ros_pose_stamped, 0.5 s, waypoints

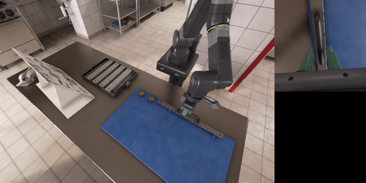R 517 234 939, 0 0 -100, 100 -3 0, 26. Base. Camera 923 223 1510, -51 -37 -78, -57 82 -2
pose: {position: {x: 0.5172, y: 0.2335, z: 0.9386}, orientation: {x: -0.718, y: -0.697, z: -0.001, w: 0.000}}
gripper: {position: 0.0259}
base: {forward: 0.0000, left: 0.0000, turn_left: 0.000}

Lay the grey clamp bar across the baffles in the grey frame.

pose: {position: {x: 0.5175, y: 0.2346, z: 0.9553}, orientation: {x: -0.718, y: -0.697, z: -0.001, w: 0.001}}
gripper: {position: 0.0004}
base: {forward: 0.0002, left: 0.0001, turn_left: 0.000}
